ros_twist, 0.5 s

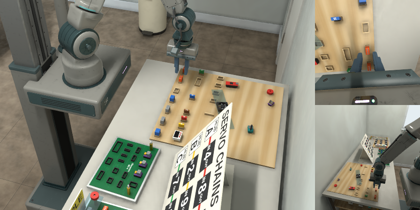R 401 154 911, 0 0 -100, -100 2 0, 26. Base. Camera 653 -1046 1835, -21 71 -67, 96 28 0

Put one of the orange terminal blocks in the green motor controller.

twist: {linear: {x: 0.001, y: -0.004, z: -0.055}, angular: {x: 0.00, y: 0.00, z: 0.00}}
gripper: {position: 0.026}
cmd_vel: {linear: {x: 0.000, y: 0.000}, angular: {z: 0.000}}
